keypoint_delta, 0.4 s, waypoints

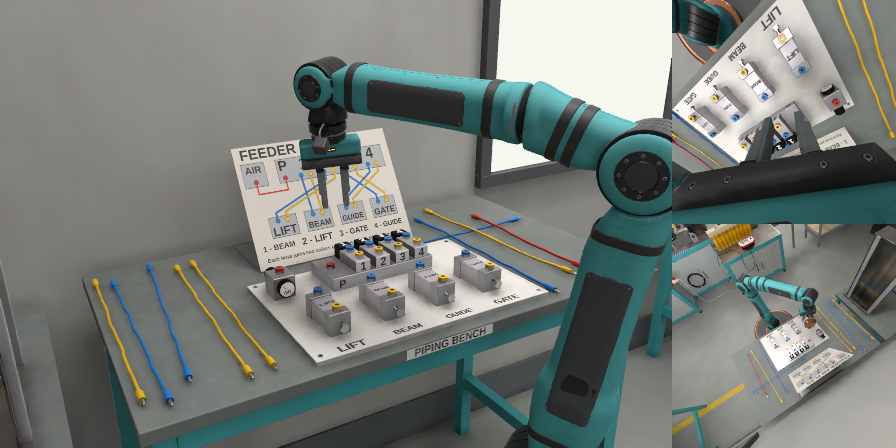R -12 385 1171, 7 100 4, -99 7 -8, 29. Camera 623, -1 35 94, 100 3 0

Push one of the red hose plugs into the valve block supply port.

R592544540540484473556497531
